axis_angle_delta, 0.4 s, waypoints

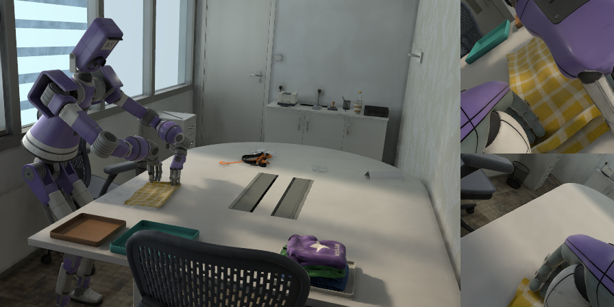R 366 158 15, 0 -1 -100, -15 99 -1, 25, tips 15 27 124, 21 66 125, 4 67 125, -13 69 122. L 479 181 15, 0 -2 -100, -17 98 -2, 27, tips 15 -26 124, 21 -68 125, 4 -68 125, -12 -69 121. Base. Camera 1363 -1917 782, -26 93 -26, 96 29 6

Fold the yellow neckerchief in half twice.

right position: 0.1 -0.5 -0.1; rotation: -0.82 0.57 -0.05 0.1; gripper: 1.8; thumb: 0.0 0.6 -0.1; index: 0.0 -0.3 0.0; middle: 0.0 -0.2 0.0; ring: 0.0 -0.6 0.0
left position: 0.0 -0.4 -0.1; rotation: 0.99 0.11 -0.10 0.1; gripper: 1.9; thumb: 0.0 -0.4 0.0; index: 0.0 0.4 0.0; middle: 0.0 0.4 0.0; ring: 0.0 0.4 0.0
base: 0.0 0.0 0.0
